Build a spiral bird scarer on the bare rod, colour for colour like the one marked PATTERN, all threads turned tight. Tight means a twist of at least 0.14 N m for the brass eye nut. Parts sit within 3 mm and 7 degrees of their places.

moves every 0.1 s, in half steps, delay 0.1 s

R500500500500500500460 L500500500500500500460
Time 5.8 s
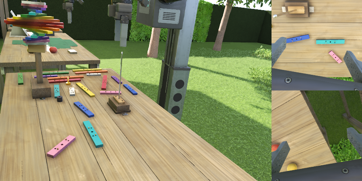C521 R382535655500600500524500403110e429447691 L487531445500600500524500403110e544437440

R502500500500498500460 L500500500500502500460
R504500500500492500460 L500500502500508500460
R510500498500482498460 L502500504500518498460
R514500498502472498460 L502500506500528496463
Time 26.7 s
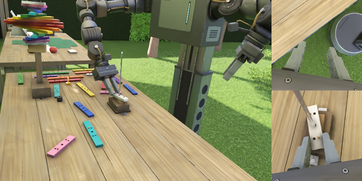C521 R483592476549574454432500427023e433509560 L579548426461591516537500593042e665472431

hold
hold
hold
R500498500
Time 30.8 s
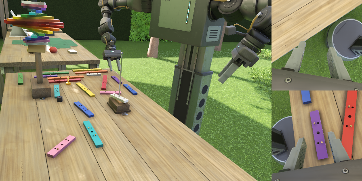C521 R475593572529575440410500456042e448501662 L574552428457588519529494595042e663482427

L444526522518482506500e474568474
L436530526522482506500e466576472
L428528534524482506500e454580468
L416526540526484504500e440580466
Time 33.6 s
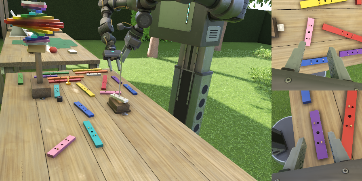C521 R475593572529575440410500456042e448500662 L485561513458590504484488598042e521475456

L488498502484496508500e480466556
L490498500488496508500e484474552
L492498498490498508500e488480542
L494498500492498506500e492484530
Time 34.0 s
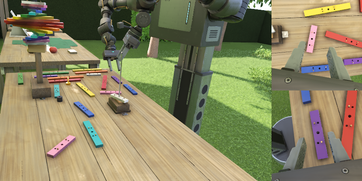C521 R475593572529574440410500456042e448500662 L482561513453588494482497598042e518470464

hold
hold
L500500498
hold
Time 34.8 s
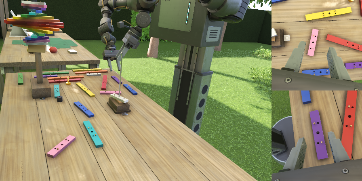C521 R475593572529575440410500456042e448501662 L482561513451587491481500598042e517468468

L502546500
R500500500 L500566500
L500590500
L500606500
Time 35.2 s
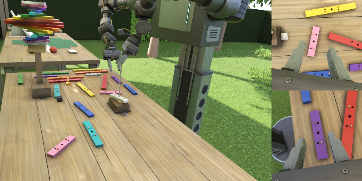C521 R475593572529575440410500456042e448501662 L482571513451587491481500598042e515476469

L502600500e496602494
L502582500e504594490
L502558498498500500500e506574490
L500536498e506548494
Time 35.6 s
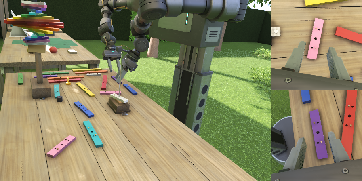C521 R475593572529575440410500456042e448501662 L482590513451587491481500598042e514495468

L502516500e504526494
L502506500e502510496
hold
hold
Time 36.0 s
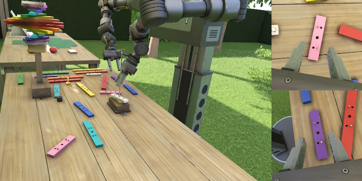C521 R475593572529574440410500456042e448500662 L482594513451587490481501598042e515502467

L500516502
L502534502e508544490
L502544500e516564486
L502542498
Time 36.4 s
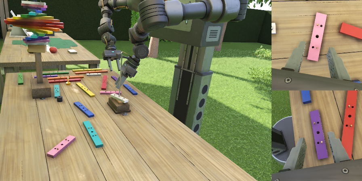C521 R475593572529575440410500456042e448500662 L482599513451587490481501598042e516509465

L502532498500500502500e514544490
L502522500e512534490
L500514502e510528490
L500508500e510522492
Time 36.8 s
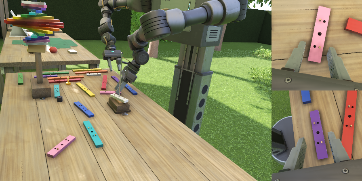C521 R475593572529575440410500456042e448501662 L482604513451586490481500598042e519516464

hold
hold
hold
L500500500500500500460
L500500500500500500460
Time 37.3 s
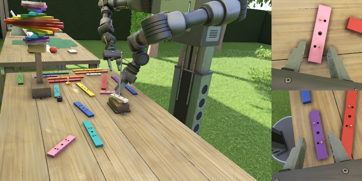C521 R475593572529575440410500456042e448500662 L482605513451586490481500598042e520518463

L500500500500500500460
L500500500500500500472
hold
hold
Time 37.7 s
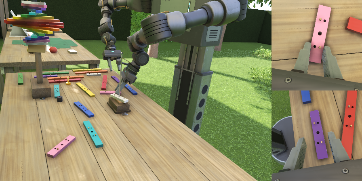C521 R475593572529575440410500456042e448500662 L482605513451586490481501598023e520518463

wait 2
L500490500
L500476500
L500454500500504500500
L502432498500510500500
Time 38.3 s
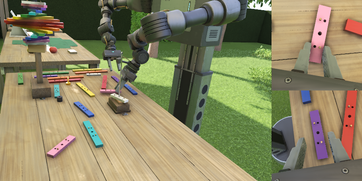C521 R475593572529574440410500456042e448500662 L482600513451586491482500598023e519515463

L504404490500516500500e494414472
L508386482500522500500e498376462
L512376470500526500500e516368444
L516374462500528498500
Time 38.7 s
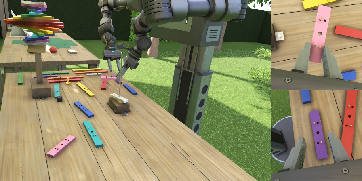C521 R475593572529574440410500456042e448500662 L483579510449586497496500600023e519494456

L520374450500528498500
L522376438500530500500
L526382428502530500500
L530392422502528500500
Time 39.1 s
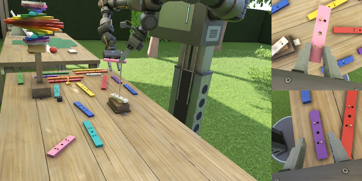C521 R475593572529574440410500456042e448500661 L488554498450586508516500599023e534475437

L532404414500528500500
L532420410500528500500
L530448416500524500500
L526472428500518500500
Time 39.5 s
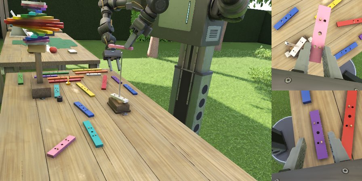C521 R475593572529574440410500456042e448500661 L494538481452586517534500594023e559469419

L520490446500512500500
L512500468
L504504486500502500500
hold
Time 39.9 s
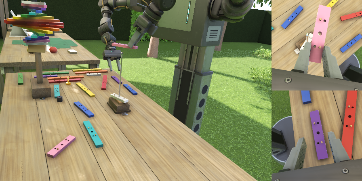C521 R475593572529575440410500456042e448500661 L497537474453586519539500592023e568471414

hold
hold
hold
R500512500 L494504482
R500524500 L488508468
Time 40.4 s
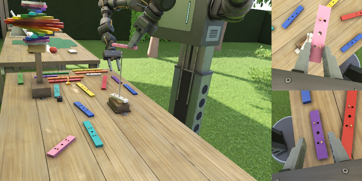C521 R475593572529574440410500456042e447501661 L497538473453586519539500592023e569472414

R498532500 L490514470
R498530498 L494518484
R500528500e494518490 L498520496
R502526502e496518492 L500522500
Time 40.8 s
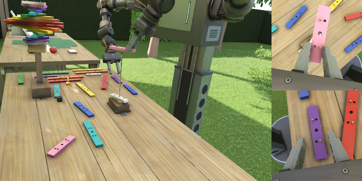C521 R474599572529575440410500456042e445503658 L495540468454586520539500592023e571475412

R500522502e498516494 L502538502
R500516500 L500556500
R500512498 L500574498
R500508498 L500588498
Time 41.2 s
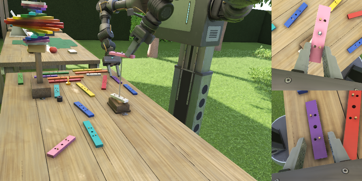C521 R474603572529574440410500456042e444506657 L495549469453586519539500592023e569483412

R500504500 L500592500
R500502502500500498460 L502592502
R500502500500500498460 L502594500
R500500500500500500460 L502594500500500500500
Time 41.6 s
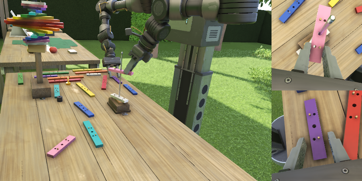C521 R474604572530574440410500456036e444507656 L495568469454586519539500592023e569499412

R500500500500500502472 L500594498e504568508
L500590500e504564510
R502500500 L500568500e504546508
L502544500e504530506
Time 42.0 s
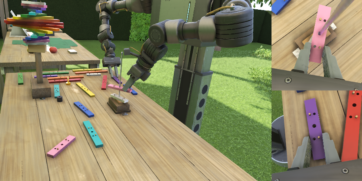C521 R474604572529574440410500456023e444507656 L495586468454587520539500592023e570511413

L502522500e502520506
L500512500500500500519e502510502
hold
hold
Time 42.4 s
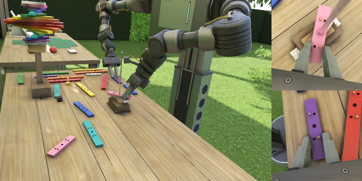C521 R475604572529574440410500456023e444507656 L495591468454587519539500592027e571513414

hold
hold
hold
R500490500 L500492500
R500476500500498500500 L502480500
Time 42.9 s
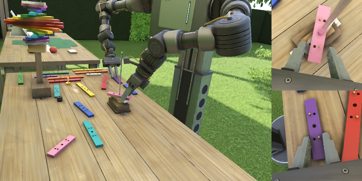C521 R475604572529575440410500456023e444506657 L495591468454587519539500592042e571513413

R500452498500494500500 L512466496
R502428492500488500500 L526456488
R498406476500480498500 L552450476498498498500
R496392456500472498500 L576450464498498496500
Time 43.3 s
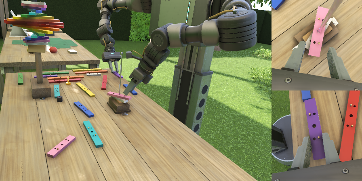C521 R474591571534574442414500450023e447501660 L500583466454587519539500592042e575507411

R490388434500468500500 L598454453498500494500
R492392418500466500500 L610460445498500494500
R502402406500466500500e433478404 L618468441498500494500
R513408400500466500500 L622478441500500494500e644466493
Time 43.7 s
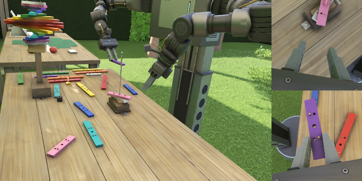C521 R473570556546574451427500432023e437497649 L521574456457589517538501592042e597499406

R523412396500466500500 L616490443500500494500
R527418392500466500500 L604498449498500496500
R525426388500466500500 L584510460498500496500
R517432384500466500500 L564514470
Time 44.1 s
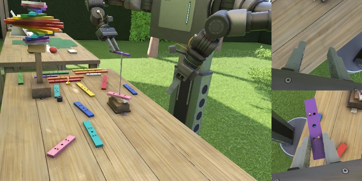C521 R478553534556575464445500416023e425489620 L542573446459590516538501592042e623496407

R513438380498468500500 L540516480500500496500
R511444378498468498500 L524512488
R509452376500468498500 L512508496
R507460374500466500500
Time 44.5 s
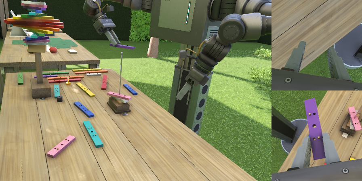C521 R480543513563574476463500407023e423483597 L548576443461591516538500592042e630497409

R509470374498468502500e545450338
R509478378498470502500
R507488394498474500500
R504498416500480500500
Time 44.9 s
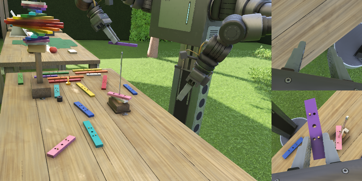C521 R481537488566574490485500401023e431474564 L548576443461591516538500593042e630497409

R502504442500486500500
R500504464498492502500
R498502484
hold
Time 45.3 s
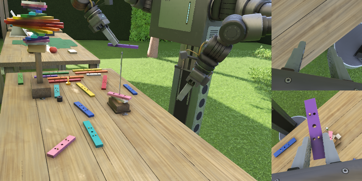C521 R482537477567574496494500400023e442470546 L548576443461591516538500592042e630497409

R498500502500500500500
R500500502
hold
R500502490
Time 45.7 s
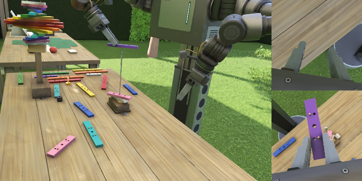C521 R482537477567574496494500400023e442470546 L548576443461591516538500592042e630497409

R498508472
R498514466
R498516476
R500518490500502500500
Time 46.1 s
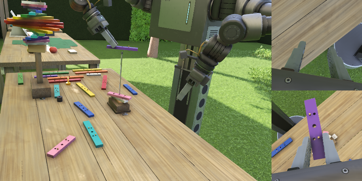C521 R481539472567574496495500400023e445471540 L548576443461591516538500593042e630497409

R500520498
R498530502
R498546502
R500570500
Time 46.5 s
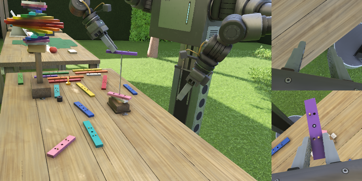C521 R481544472567574496494500400023e445474540 L548576443461591516538500592042e630497409

R500596498
R500612500
R500618502
R500616502
